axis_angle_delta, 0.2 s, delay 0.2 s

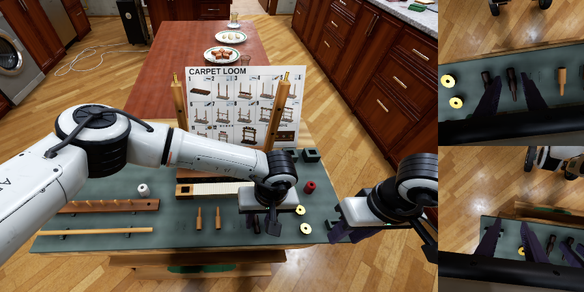R 306 -299 100, 0 0 -100, -3 100 0, 42. L 363 -109 40, 0 0 -100, -3 100 0, 42. Base. Head 0 49. Camera 148 0 612, 66 0 -75, 0 -100 0

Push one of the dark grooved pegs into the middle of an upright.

right position: 0.0 0.0 0.0
left position: -0.1 0.0 -1.0; rotation: -0.70 -0.70 -0.16 0.2
